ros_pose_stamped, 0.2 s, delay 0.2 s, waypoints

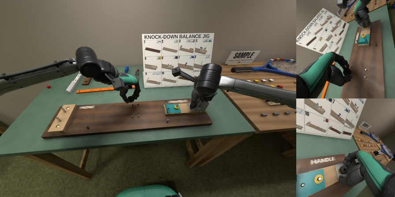R 450 -253 76, 0 0 -100, 72 -69 0, 42, tips 15 18 125, 24 75 126, 6 75 126, -10 40 66, -22 39 58. L 472 34 107, 0 1 -100, -64 77 1, 23, tips 16 -27 125, 24 -64 125, 7 -66 126, -10 -41 61, -21 -40 55. Base. Head -5 38. Camera 145 -8 436, 69 -7 -72, -9 -100 1
right_pose: {position: {x: 0.4505, y: -0.2528, z: 0.0758}, orientation: {x: -0.920, y: -0.391, z: 0.001, w: 0.000}}
right_gripper: {position: 0.0420}
right_thumb: {thumb_x: 0.0153, thumb_y: 0.0182, thumb_z: 0.1247}
right_index: {index_x: 0.0241, index_y: 0.0751, index_z: 0.1256}
right_middle: {middle_x: 0.0065, middle_y: 0.0754, middle_z: 0.1255}
right_ring: {ring_x: -0.0099, ring_y: 0.0404, ring_z: 0.0658}
right_little: {little_x: -0.0217, little_y: 0.0393, little_z: 0.0578}
left_pose: {position: {x: 0.4716, y: 0.0337, z: 0.1073}, orientation: {x: 0.342, y: -0.940, z: -0.003, w: 0.001}}
left_gripper: {position: 0.0232}
left_thumb: {thumb_x: 0.0156, thumb_y: -0.0271, thumb_z: 0.1246}
left_index: {index_x: 0.0239, index_y: -0.0642, index_z: 0.1254}
left_middle: {middle_x: 0.0067, middle_y: -0.0664, middle_z: 0.1258}
left_ring: {ring_x: -0.0099, ring_y: -0.0414, ring_z: 0.0607}
left_little: {little_x: -0.0213, little_y: -0.0401, little_z: 0.0551}
base: {forward: 0.0000, left: 0.0000, turn_left: 0.000}
head: {pan: -0.088, tilt: 0.662}

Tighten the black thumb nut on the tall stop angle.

right_pose: {position: {x: 0.4505, y: -0.2528, z: 0.0798}, orientation: {x: -0.894, y: -0.448, z: -0.002, w: -0.002}}
right_gripper: {position: 0.0423}
right_thumb: {thumb_x: 0.0155, thumb_y: 0.0177, thumb_z: 0.1247}
right_index: {index_x: 0.0240, index_y: 0.0745, index_z: 0.1256}
right_middle: {middle_x: 0.0064, middle_y: 0.0755, middle_z: 0.1255}
right_ring: {ring_x: -0.0100, ring_y: 0.0409, ring_z: 0.0649}
right_little: {little_x: -0.0212, little_y: 0.0394, little_z: 0.0589}
left_pose: {position: {x: 0.4709, y: 0.0340, z: 0.1071}, orientation: {x: 0.344, y: -0.939, z: 0.001, w: -0.001}}
left_gripper: {position: 0.0080}
left_thumb: {thumb_x: 0.0156, thumb_y: -0.0312, thumb_z: 0.1236}
left_index: {index_x: 0.0237, index_y: -0.0630, index_z: 0.1252}
left_middle: {middle_x: 0.0066, middle_y: -0.0634, middle_z: 0.1248}
left_ring: {ring_x: -0.0100, ring_y: -0.0415, ring_z: 0.0608}
left_little: {little_x: -0.0212, little_y: -0.0395, little_z: 0.0558}
base: {forward: 0.0000, left: 0.0003, turn_left: 0.000}
